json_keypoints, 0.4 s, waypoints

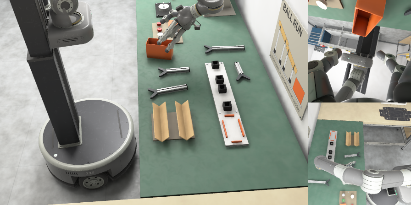R 498 -88 168, -76 32 -57, -27 -95 -18, 89, tips 0 -57 176, 30 125 157, 0 54 178, -30 125 157. Camera 234 -1493 1068, 10 71 -70, 98 -18 -5
{"arm": {"points": [588.6, -127.1, 236.1, 512.2, -36.8, 178.1, 483.1, -139.6, 158.3], "thumb": [0.0, -57.5, 175.7], "index": [30.3, 124.8, 156.7], "middle": [0.0, 54.5, 178.0], "ring": [-30.3, 124.8, 156.7]}}

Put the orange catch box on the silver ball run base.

{"arm": {"points": [589.7, -123.4, 211.9, 526.6, -34.6, 137.5, 481.9, -134.6, 136.7], "thumb": [0.0, -57.3, 176.2], "index": [30.3, 125.1, 156.5], "middle": [0.0, 55.2, 178.1], "ring": [-30.3, 125.1, 156.5]}}
